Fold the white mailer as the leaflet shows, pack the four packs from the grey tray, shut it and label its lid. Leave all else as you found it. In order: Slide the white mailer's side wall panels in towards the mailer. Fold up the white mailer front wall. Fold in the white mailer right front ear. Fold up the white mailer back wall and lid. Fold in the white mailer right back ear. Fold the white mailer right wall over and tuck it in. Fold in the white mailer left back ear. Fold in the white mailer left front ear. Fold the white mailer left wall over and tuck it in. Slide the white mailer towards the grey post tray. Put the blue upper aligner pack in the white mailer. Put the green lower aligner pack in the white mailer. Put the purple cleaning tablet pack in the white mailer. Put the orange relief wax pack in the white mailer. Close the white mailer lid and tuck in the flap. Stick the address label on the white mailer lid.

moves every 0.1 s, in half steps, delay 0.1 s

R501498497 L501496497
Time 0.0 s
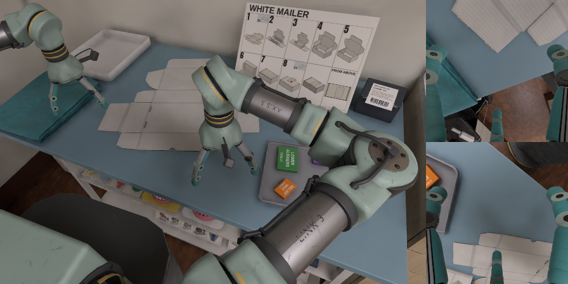C549 R499632353500600500406500535142t500418647i571541647m429541647e554585312 L392629417500600500594500465142t500582647i571459647m429459647e335571375

B498504499
B492514496
L498498497 B484528492
B477541489
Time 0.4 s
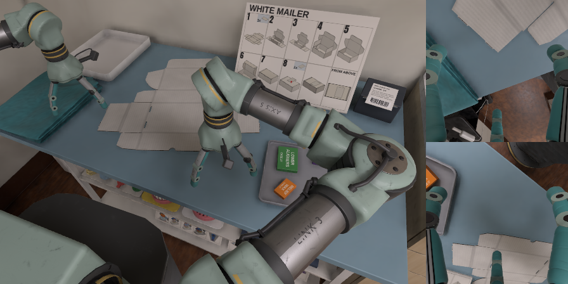C549 R496632352499600499407499536142t500418647i571541647m429541647e549585309 L390629417499600500593501464142t500582647i571459647m429459647e330571375

B472549487
B470553486
B471552486
B475545488
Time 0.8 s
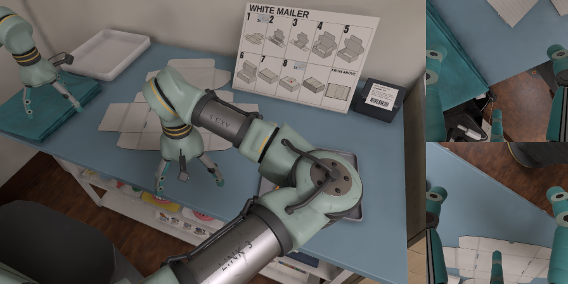C549 R476631346500600500408500539142t500418647i571541647m429541647e533584304 L371629414500600500592500461142t500582647i571459647m429459647e315571375

B481534491
B488520494
hold
hold
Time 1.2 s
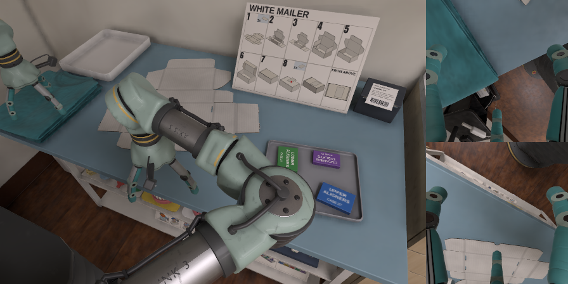C549 R464632343500600500409500541142t500418647i571541647m429541647e517585297 L361629413500600500591500459142t500582647i571459647m429459647e303571376

hold
hold
hold
hold
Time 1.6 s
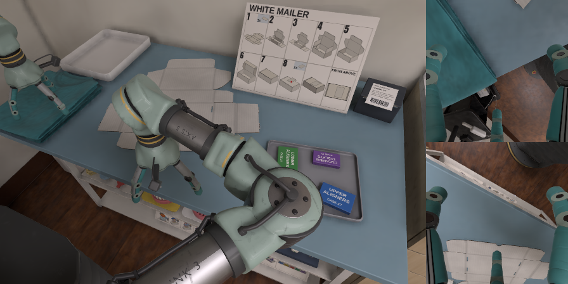C549 R466632343500600500409500541142t500418647i571541647m429541647e517585297 L363629413500600500591500459142t500582647i571459647m429459647e303571376

hold
hold
hold
hold
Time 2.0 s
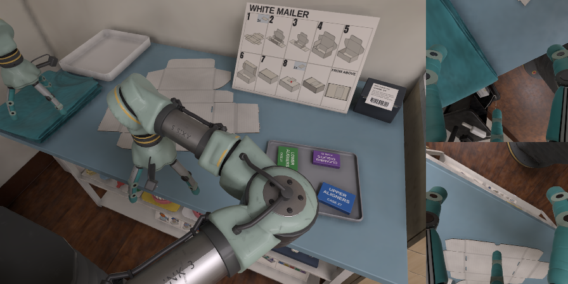C549 R465632343500600500409500541142t500418647i571541647m429541647e517584298 L362629413500600500591500459142t500582647i571459647m429459647e302571375

hold
hold
R508498516505496497500t500503500i497499500m503499500 L517496511499484491500
R517498537512492492500t500505500i496498500m504498500 L535496525501470483500
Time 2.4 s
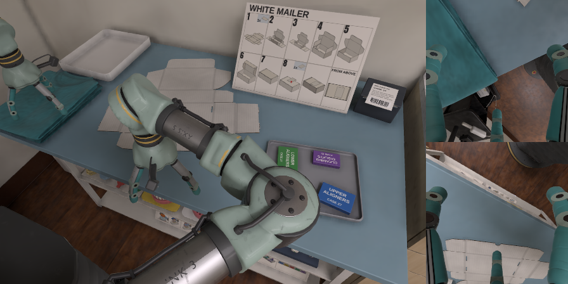C549 R465632343500600500409500541142t500418647i571541647m429541647e517585297 L362629413500600500591500459142t500582647i571459647m429459647e303571375

R527498556517488489500i496498500m504498500 L551496538501456476500
R532498567520484487500t500507500i494496500m506496500 L561494546500448471500
R539496585525480484500t500506501i497498501m503498501 L579494558499434462500
R546494604530476480500t500509502i487493503m512493503 L597492571498418453500
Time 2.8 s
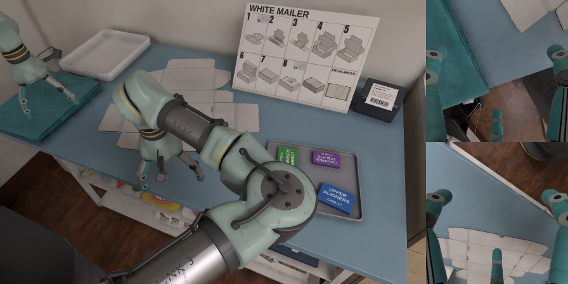C549 R470632353506599509406502534130t500427647i563537647m437537647e516583299 L372629420514599501598486484142t500582647i571459647m429459647e306575378

R555494620535472477500t500503499i496497499m504497499 L612494580498406446500
R561496630538470475500t500507499i494496499m506496499 L617496583499400443500
R562498631538470475500t500506499i495497498m505497498 L620500584500398442500
R563500633540470474500t500507500i492496499m508496499 L623504585500396442500
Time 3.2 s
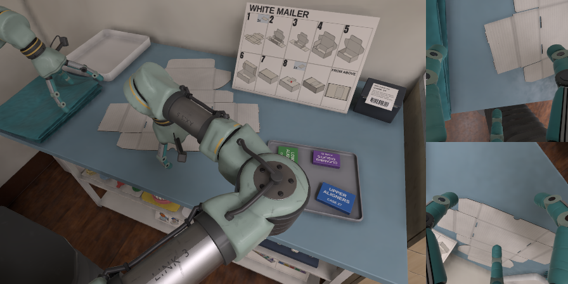C549 R477631370514596526403508522114t500434647i556532647m444532647e515582301 L387628432535593511589463526142t500582647i571459647m429459647e311581380

R562502631540470474500t500507500i491495500m509495500 L624510584499396441500
R562506631540470474500t500508500i490495500m510495500 L626514582501396440500
R562508631540470474500t500507500i496498500m504498500 L627520584501396440500
R562512631538470475500t500507500i496498500m504498500 L623528582500400442500
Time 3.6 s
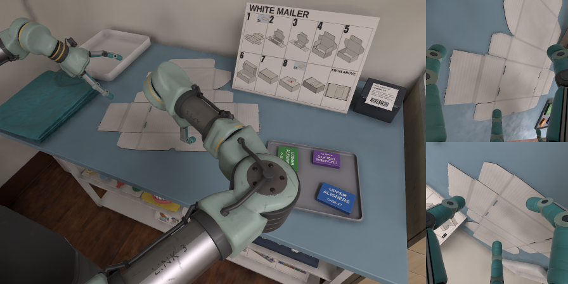C549 R487632391520586547402518509091t500444647i545526647m455526647e513585304 L406630446549580534549442566142t500582647i571459647m429459647e321591382

R562514631540470474500t500507500i496498500m504497500 L602554567503418453500
R561516632540470474500t500498500i496497500 L574580547501440466500
R561520632540470474500t500509499i483490497m517490497 L543590525
R556528626538472475500t500504500i497498500m503498500 L518580510502482489500
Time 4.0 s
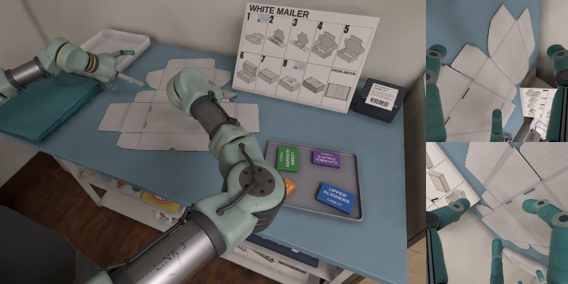C549 R498634415521570568405532497076t500450647i538522646m462522646e508596308 L422640457547568556501436577142t500582647i571459647m429459647e337605382

R545556597530478480500t500505500e451568535 L506554501
R530582564523486487500t500501500e454570528
R516590532513492494500
R508580512508496497500m499501500 L499502496
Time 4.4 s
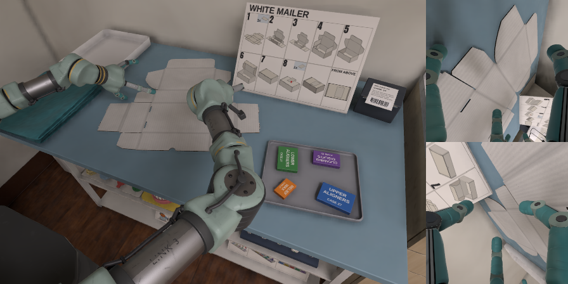C549 R503642428520559578409540493073t500455647i538522647m462522647e503603312 L423647458547567558497436577142t500582647i571460647m429459647e339610381

R501554502
hold
Li500498500
hold
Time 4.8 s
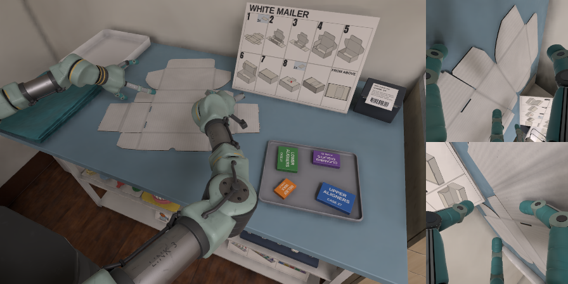C549 R504650429519557580409541493073t500455647i538522647m461522647e500610312 L423647458546567558497436576142t500582647i571461647m429459647e339610381

Li500497499
R499500498
Ri502502500 L499500496
R498500501497494499500 L498500487497504499500i501496499
R494502506494486499500 L495500477493506500500
R482502509492476498500 L483500478488508500500
R469504508491470497500i503502500 L471500481486510500500
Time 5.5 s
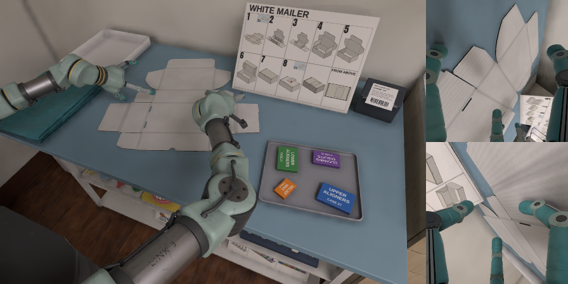C549 R504651430518559579409541490073t500455647i538521647m461522647e500609313 L423647457547567557498436577142t500582647i570460647m429459647e338610381

R461504495488464496500i503503500 L464502485484510501500i502496499
R455504479488458496500 L465502483481512500500
R458502458485456495500 L472502475481514500500i504495498
R463502443483452497500i503505500 L477502469478516500500i505495497
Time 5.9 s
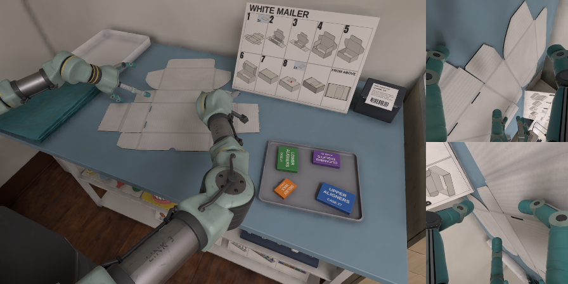C549 R499651430505563577413542472073t500455647i538520647m461522647e500606314 L419647454549572549502442581142t500582647i568460648m429459647e334608381

R465502432482450498500 L484502465478516500500
R467502428482448498500 L488502460476516499500i506494497
R466502427481448496500i505504500 L488502460476516499500i506494497
R466502427481450496500i506504500 L488504460477516501500i505494497
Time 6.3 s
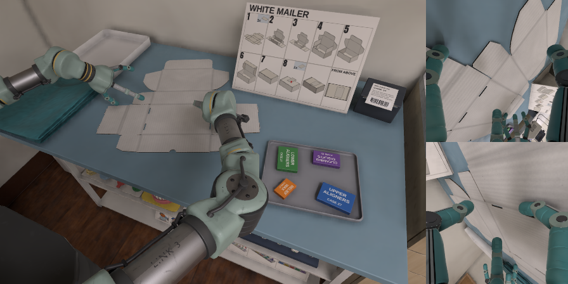C549 R492652420486571569426539445072t500455647i537522646m461522647e506603308 L416647449553577536510452587142t500582647i571460647m429459647e331606381

R466502429481450496500 L488504460478516500500i504494497
R467504431483452497500i506504501 L489504462478514500500i504493497
R470502436484456498500 L490504463480512499500i503493497
R472502439486460497500i506504501 L492504467480512499500
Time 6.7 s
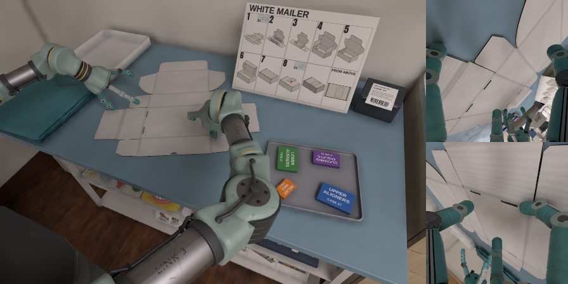C549 R487653411473577558442535427073t500455647i538522646m461522647e509601306 L415648444555580525517461591142t500582647i572460647m429459647e330605382

R475502447486466497500 L494504468483512499500
R479504454489470498500i506505501 L496504472486510500500
R486502468492480498500 Li502496498
Li501497498
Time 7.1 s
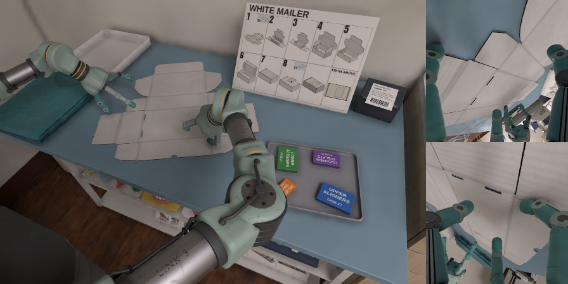C549 R483653402464581546459530414073t500455647i539522646m461522647e511599304 L413648439555582513523470593142t500582647i573457646m429459647e330604382

R496502491 Li501497499
hold
Ri506506501 Li500498500
hold
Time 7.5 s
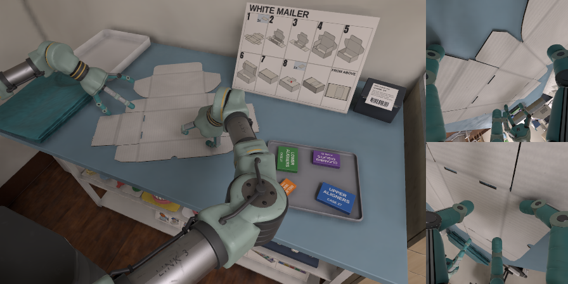C549 R482653401463582543462529412073t500455647i539521646m461522647e511599304 L413648439555582512523471593142t500582647i572457646m429459647e330604382

R501496497501502502500t500496500i510508501m496502500
R518462502507514503500t500493500i514511500m493504500 Li500499500
R541428511513528506500t500497500i512510501m497502500 Li499499500
R574412525522544507500t500491500i518513499m492505500 L501500494
R601418537530552509500t500495500i504502499m496503500
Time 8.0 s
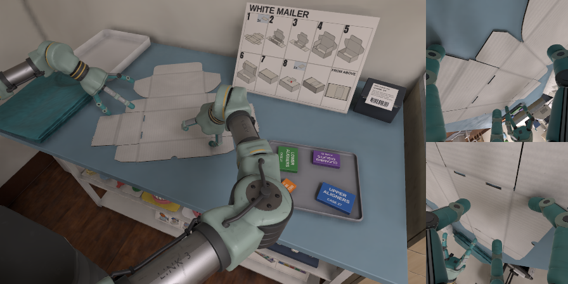C549 R486648402465580549456532416090t500450647i550531647m456525647e512598303 L413648439555583512523471593142t500582647i572458646m429459647e330604382

R618438545533558510500t500488500i504501499m489506500 Li499500500
R628452550534560509500t500494500i499497500m494503500 Li499500501
R631460553533560510500t500487500i506502500m489506500 Li498500501
R632462555534560511500t500497499i501500500m497502499 L499500496
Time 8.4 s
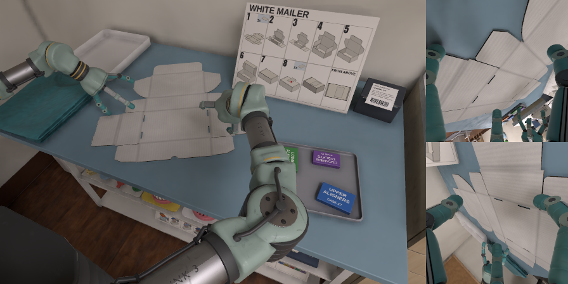C549 R504638409479569569432541439108t500439647i555532646m447531647e516597298 L413648439555583512523471593142t500582647i572458646m429459647e330604382

R632464555535560510500t500491499i507504500m492505499 Li498500501
R628470552534560509500t500498500i502501500m498501500 Li498501501
R616496546530554506500t500490500i508504500m492505500 Li497501501
R597526539526546507500t500490501i511506500m489506500
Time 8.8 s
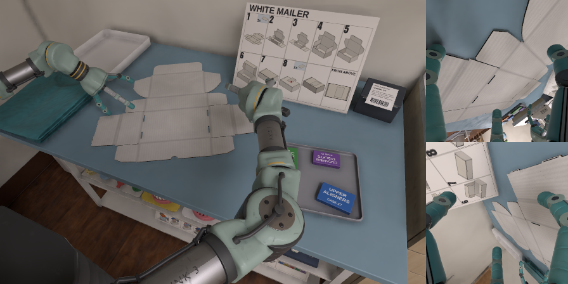C549 R525633418500555584415544471123t500430646i560535647m440535647e515600298 L413648439555583512523471593142t500582647i572458646m429459647e330604382

R563554526517532503500
R531564511t500495500
R498550501504508499500t500497500
R475528495 L498500497i499501501
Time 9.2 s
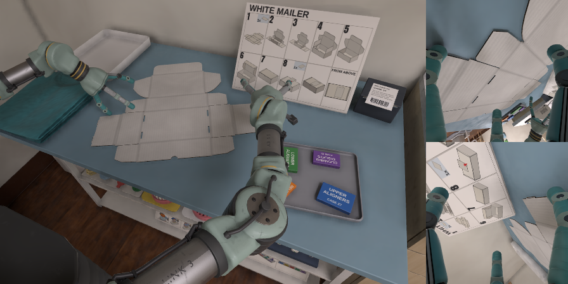C549 R535641423513547587411544489142t500419647i571541647m429541647e510607303 L413648439555583512523471593142t500582647i570459647m429459647e330604382

R456510481 L487500494
R445500467e522510464 L475500495
R436500454 L465500494
R434498450 L458498494i502499499
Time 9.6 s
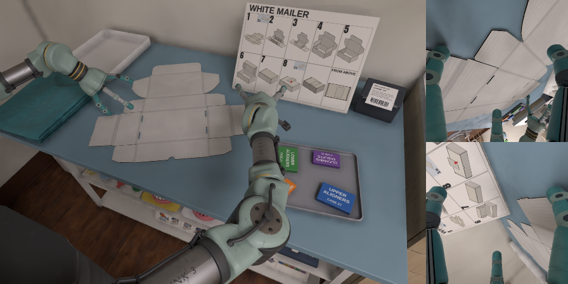C549 R529642420514547587411545490142t500418647i571540647m429541647e513609297 L411648438555582512523471593142t500582647i567461648m429459647e328604381

R440498456 L461498495i503499498
R450498464i501502499 L468498495i504498498
R459496470 L474498498i505498498
R464492478i501503499 L479498497
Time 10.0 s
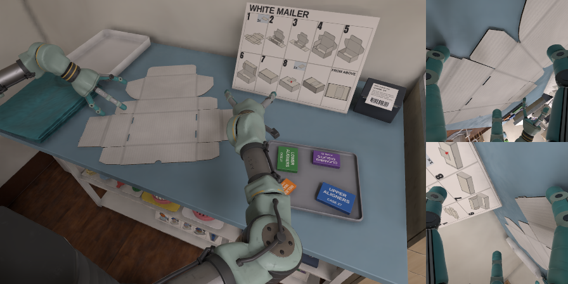C549 R521642414514547587411545490142t500418647i570540647m429541647e515611292 L406648438556582512523471593142t500582647i569461647m429459647e324604381

R472468501 L482498498i504497498
R475446531503500501500 Li504497498
R463440567504500499500 Li504497498
R450456595506500498500i500499500e444476597
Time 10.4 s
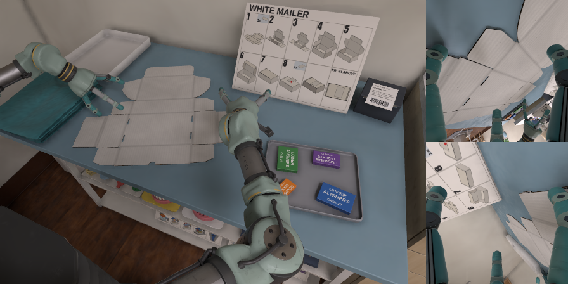C549 R517638415513546588411544490142t500418647i571542646m429541647e515612292 L404648438556582511523471593142t500582647i570459647m429459647e322604380

R435474612506500498500e422484614 Li504498498
R429482618507500500500
R427486618509500499500
R429486611
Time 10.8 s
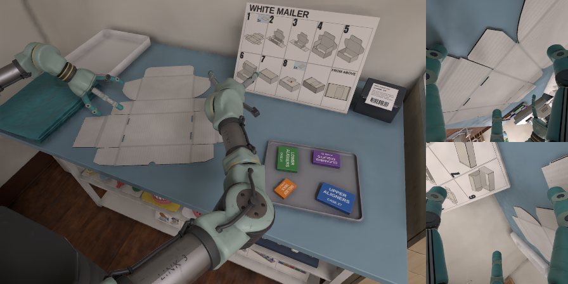C549 R508634432513544589411545491142t500418647i571541646m429541647e506609306 L404648438556582511523471593142t500582647i571459647m429459647e322604380

R447488580506500498500
R468492545
hold
hold
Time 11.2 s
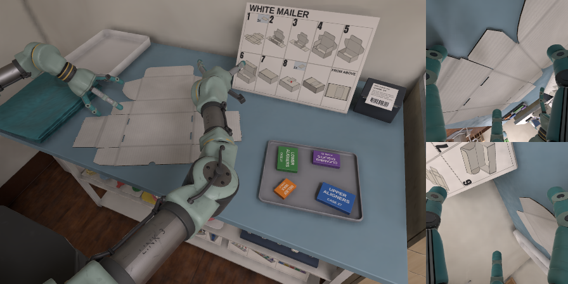C549 R500633445513541590411545493142t500418647i571541646m429541647e492607320 L404648438556582511523472593142t500582647i570459647m429459647e322604380

hold
Li504498499
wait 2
R498496494
R499496491 L501500497
Li504498498
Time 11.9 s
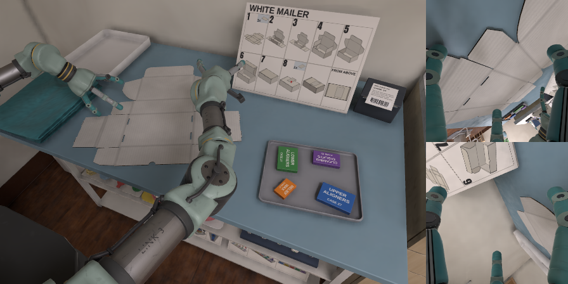C549 R500633445513541590411546493142t500418647i571541646m429541647e491607321 L404648438556582511523471593142t500582647i571459647m429459647e322604380

hold
R497496495
R497496495
Li504498497
hold
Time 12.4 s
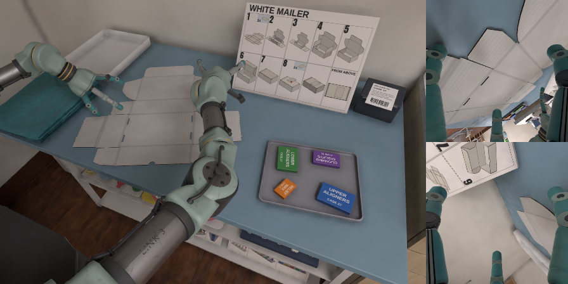C549 R500633445514541590411546493142t500418647i571541646m429541647e492607320 L404648438555582511523471593142t500582647i571459647m429459647e322604380

R499504496
R501526497
R501546497
R499552496 Li503498499
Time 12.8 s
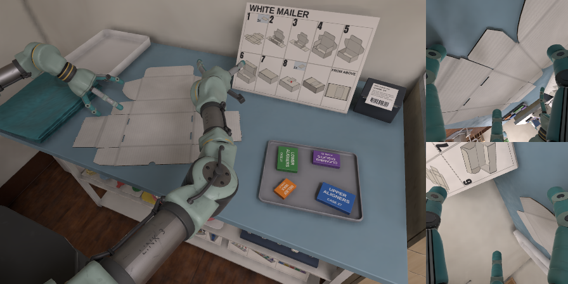C549 R500634445514541590411546493142t500418647i571541646m429541647e491608320 L404648438556582511523471593142t500582647i572459646m429459647e322604380

R499544491
R500528481
R500512471
R500504464 L501500494
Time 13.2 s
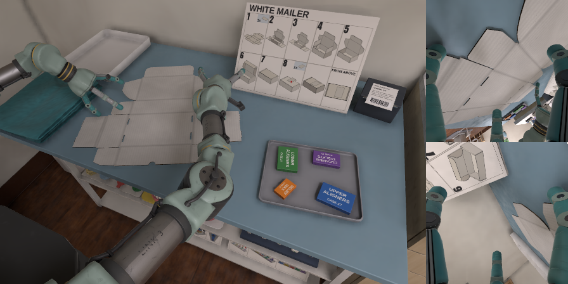C549 R500641444513541590411546493142t500418647i571541646m429541647e491612319 L404648438555582511523471593142t500582647i572459646m429459647e322604380

R500498460497498499500 L502500492i503498499
R496498457496494498500 L501500487501502497500
R495500453494490499500e540496466 L499500484i502498499
R492502448493488497500e544492464 L498500479
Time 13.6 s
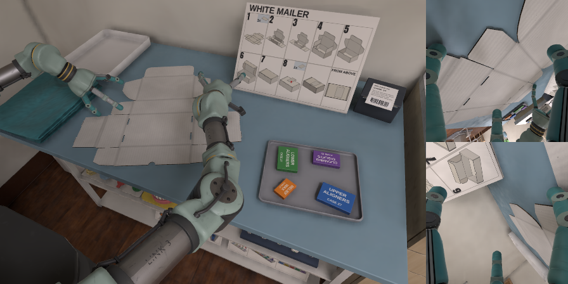C549 R501642439513541590412546492142t500418647i570541647m429541647e495614315 L404648438555582511524471593142t500582647i572460646m429459647e321604380

R492502443492486498500 L499500477499502498500i501497499
R490500442491484497500i503502499 L500500474499504498500i501496499
R491500439488482496500 L499500472i500496499
R487500437486480497500i505503499 L499500472499504498500
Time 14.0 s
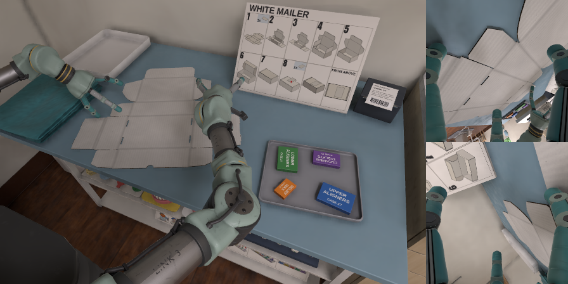C549 R499642431507545589413547483142t500418647i568539648m429541647e504612307 L404648434556582510525471592142t500582647i572459646m429459647e319605379

R485502433485478495500i505503498 L499500469500504500500
R483504430483474497500i506503498 L501500468500504500500
R482504428483472497500i506503497 L501500468500506500500
R481504427481472496500i507504496 L502500467499506498500i500497500
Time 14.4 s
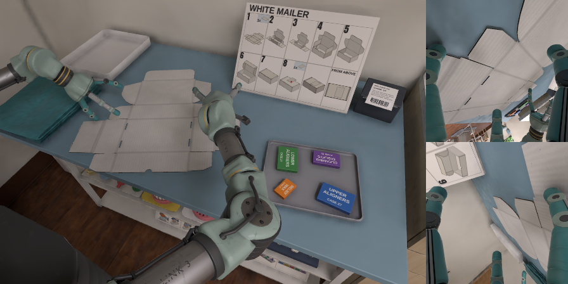C549 R497642421498552586417547470142t500418647i568539649m429541647e511608300 L403648430556582509527471592142t500582647i572459646m429459647e317605379

R479504425481470496500i507505496 L502500467499506498500
R478504426480470494500 L503500465499506498500i500498500
R475506425480468494500i508506496e528464470 L503500465499506498500
R475508425480468494500e525466472 L503500465499506498500
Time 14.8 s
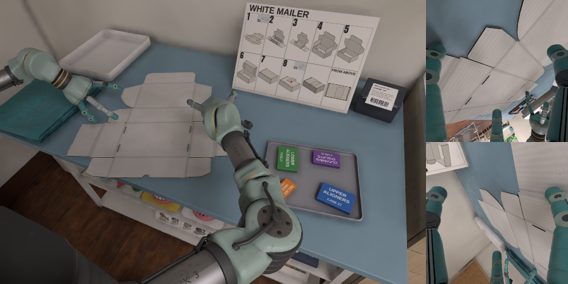C549 R494643410487560579424545453142t500418647i570540647m429541647e517603294 L404648426556582507530471591142t500582647i572458647m429459647e315605378

R475510425480466494500i507505496e521470474 L503502465499506498500i499498499
R473510427480466494500i507505496e517472479 L504502466499506498500
R473510429481468496500 L504500466499506498500
R473510429481468496500i507506496 L505500468499506498500i500498499
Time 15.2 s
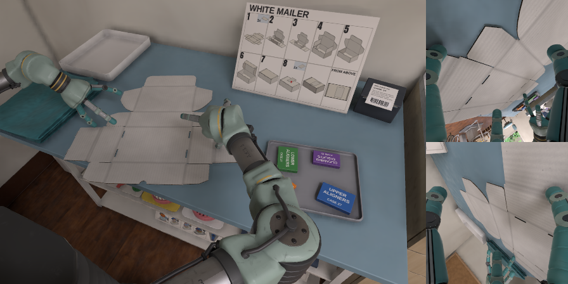C549 R490644400478568570434543438142t500418647i570540647m429541647e520599290 L404648422557582506533471590142t500582647i571459647m429459647e313606377

R472510432481470496500i507507496 L505500468499506498500
R474512435481470496500 L505500471499506498500
R477512439481472496500 L505500471499506498500
R477512443483474497500i506506496 L504500473499506498500i501498500
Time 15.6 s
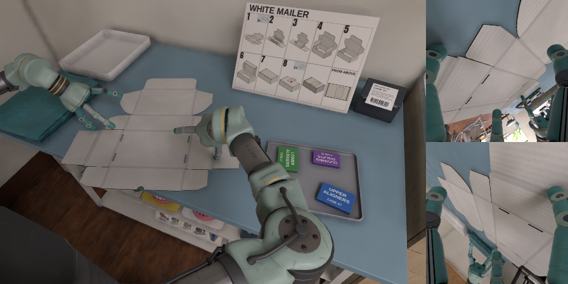C549 R485646389469576557448537423142t500418647i571541647m429541647e522595287 L405648417557582504536471589142t500582647i570459646m429459647e312607377

R479512447484476498500 L505498475
R481510453486480497500 L505500478500504500500
R484510461489482498500 L503500479
hold
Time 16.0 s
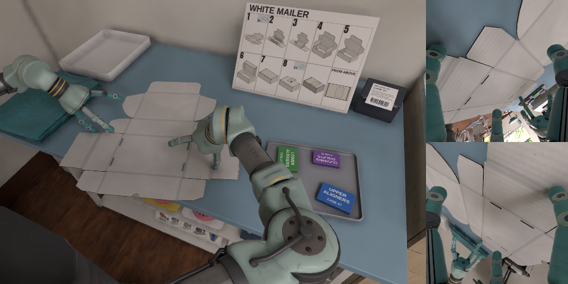C549 R482647381464581547459531414142t500418647i572541646m429541647e523593286 L405648414557582502538471588142t500582647i571459646m429459647e311607377

R495506484 L501500490499502498500
R497504492i505506497 L501500494
R499504496499500503500i504506497
hold
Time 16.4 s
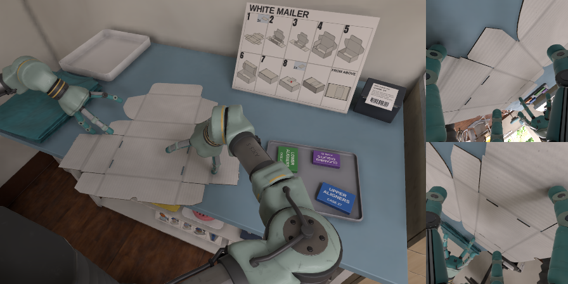C549 R481647379463582543463529412142t500418647i572541646m429541647e523592285 L405648413557582502539471587142t500582647i571459647m429459647e311607377

R499504498
hold
R499498498t500505500i496499500m504498500
R503486501i495498500
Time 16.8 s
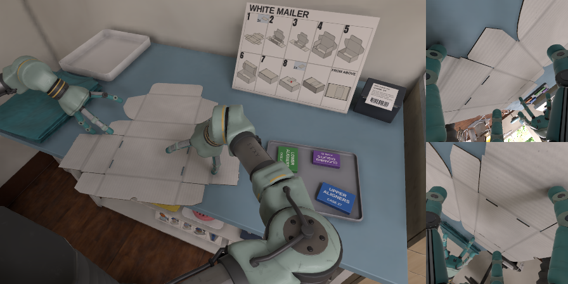C549 R481648379463582543463529412142t500418647i572541646m429541647e523592286 L405648413557582501540471587142t500582647i571459647m429459647e311607377

R509472506t500510500i490495501m508495500
R514460515t500504501i493496503m505497502 Li500499500
R519460526t500510502i485491504m515491503
R524472544t500500499i497498499m503499499
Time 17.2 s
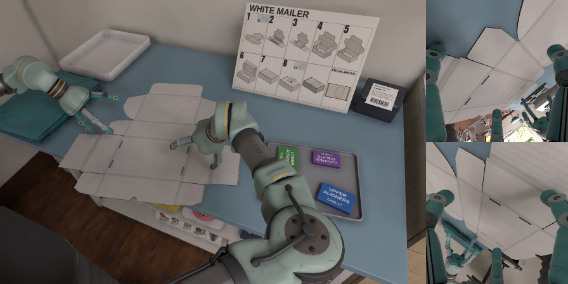C549 R483644380462582543462528412129t500427648i563537648m437536648e523591286 L405648413557582501540471587142t500582647i572459646m429459647e311607377

R530484564t500506498i495497498m505497498
R535496580t500506498i496498497m504498497
R538502587t500509499i492495499m508495499
R540504591t500509500i490494500m510494500 Li499499500
